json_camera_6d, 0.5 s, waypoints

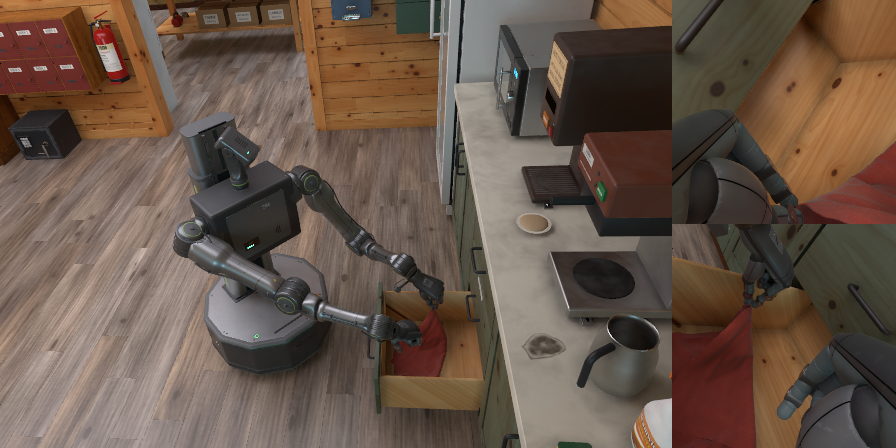R 257 452 1851, 13 78 62, 79 -46 40, 17, tips 18 31 148, 18 80 149, 8 52 89, -12 48 78, -25 47 71. L 414 347 2094, 27 68 68, -83 -19 52, 0, tips 18 -46 149, 20 -63 150, 8 -54 75, -12 -51 66, -26 -50 60. Camera 1947, -10 -77 -63
{"right": {"position": [0.257, 0.452, 1.851], "rotation": [-0.593, -0.434, 0.678, 0.794, -0.456, 0.403], "gripper": 0.017, "thumb": [0.018, 0.031, 0.148], "index": [0.018, 0.080, 0.149], "middle": [0.008, 0.052, 0.089], "ring": [-0.012, 0.048, 0.078], "little": [-0.025, 0.047, 0.071]}, "left": {"position": [0.414, 0.347, 2.094], "rotation": [-0.484, 0.706, -0.517, -0.833, -0.191, 0.519], "gripper": 0.000, "thumb": [0.018, -0.046, 0.149], "index": [0.020, -0.063, 0.150], "middle": [0.008, -0.054, 0.075], "ring": [-0.012, -0.051, 0.066], "little": [-0.026, -0.050, 0.060]}}

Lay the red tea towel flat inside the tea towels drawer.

{"right": {"position": [0.257, 0.452, 1.851], "rotation": [-0.593, -0.434, 0.678, 0.794, -0.456, 0.402], "gripper": 0.017, "thumb": [0.018, 0.031, 0.148], "index": [0.018, 0.081, 0.149], "middle": [0.008, 0.052, 0.089], "ring": [-0.012, 0.047, 0.078], "little": [-0.025, 0.047, 0.071]}, "left": {"position": [0.317, 0.415, 2.201], "rotation": [-0.723, 0.537, -0.435, -0.679, -0.671, 0.298], "gripper": 0.000, "thumb": [0.019, -0.064, 0.143], "index": [0.022, -0.047, 0.144], "middle": [0.008, -0.054, 0.075], "ring": [-0.013, -0.051, 0.066], "little": [-0.025, -0.049, 0.061]}}
